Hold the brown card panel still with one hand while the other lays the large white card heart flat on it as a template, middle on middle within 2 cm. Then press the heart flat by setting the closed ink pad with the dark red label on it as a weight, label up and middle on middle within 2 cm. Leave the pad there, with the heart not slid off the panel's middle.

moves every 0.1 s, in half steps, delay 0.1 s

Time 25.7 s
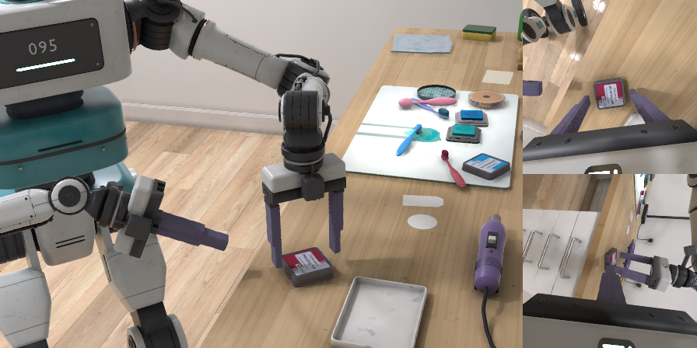C527 R476667519592540504539408502000e342645498 L510673517500600500594500535096e514622592

L498424500e515438493
L500448500e509456494
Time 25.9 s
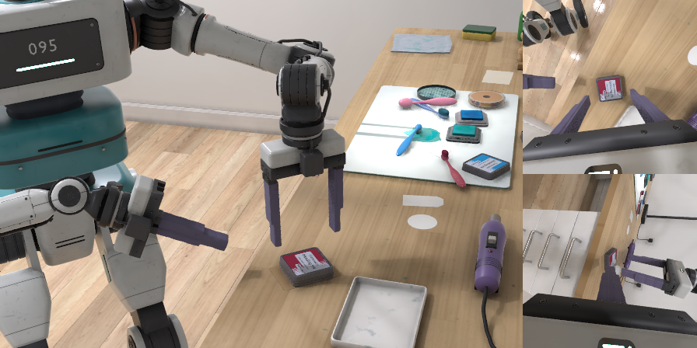C527 R476667519592539504539408502000e342645498 L510663517500600500594500535096e516614591

L500478500
hold
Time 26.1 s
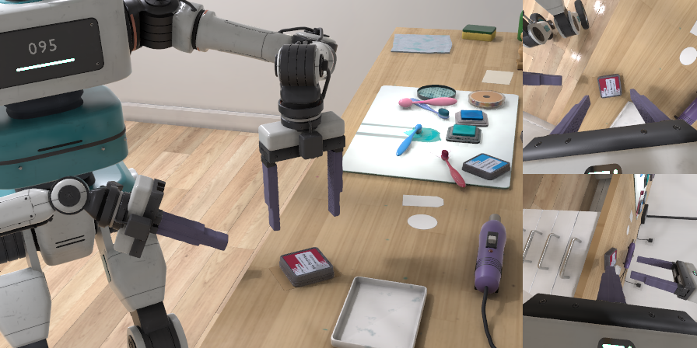C527 R476667519592540504539408502000e342645498 L510656517500600500594500535096e517609590

hold
hold
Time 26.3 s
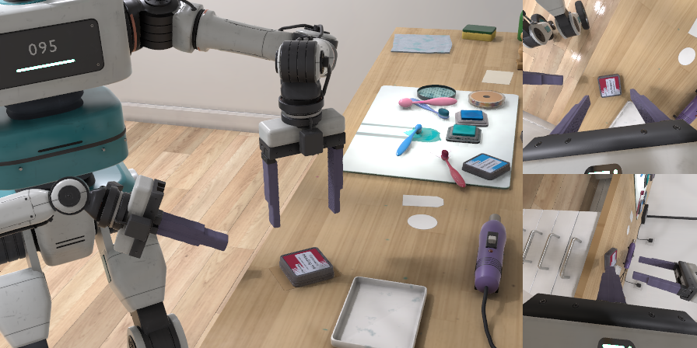C527 R476667519592540504540408502000e342645498 L510656517500600500594500535096e517609590

hold
hold
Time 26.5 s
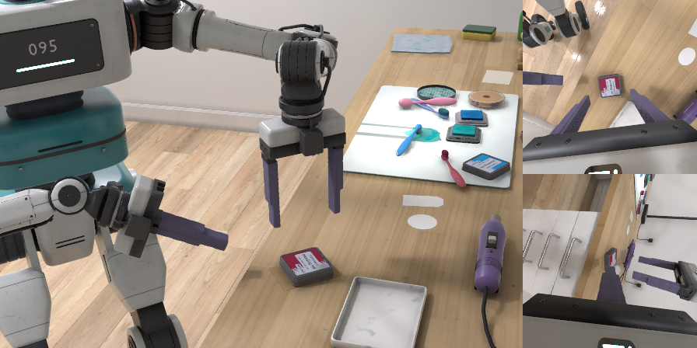C527 R476667519592540504540408502000e342645498 L510656517499600500594500535096e517609590

hold
hold
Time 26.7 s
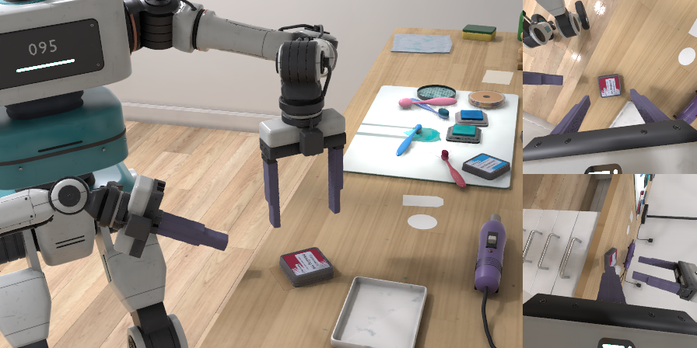C527 R476667519592540504540408502000e342645498 L510656517499600500594500535096e517609590

hold
hold
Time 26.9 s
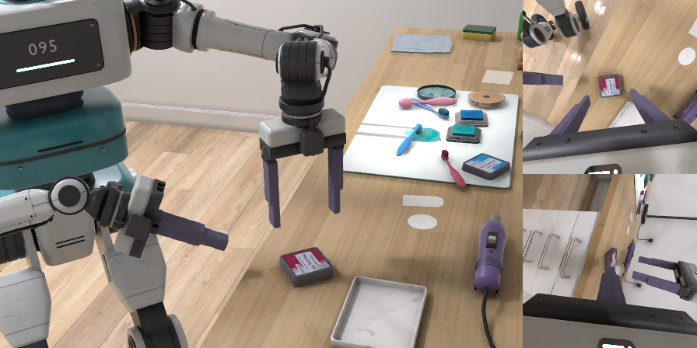C527 R476667519592540504540408502000e342645498 L510656517499600500594500535096e517609590

done
